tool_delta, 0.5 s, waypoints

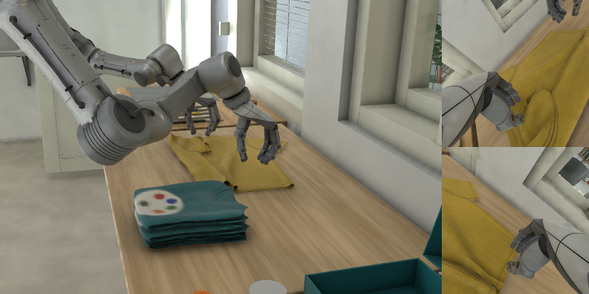R 83 452 1233, -10 99 -3, 96 10 27, 29, tips 15 29 134, 25 73 135, 7 73 135, -11 74 132. L -55 483 1534, 0 100 0, -100 0 7, 26, tips 15 -30 134, 25 -72 136, 6 -72 135, -11 -72 131. Base. Camera 532, 0 33 94, 100 -1 0

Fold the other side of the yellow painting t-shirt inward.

R500500500500500500499t500500500i500500500m500500500 L501497526500500500499t500500500i500500500m500500500r500500500
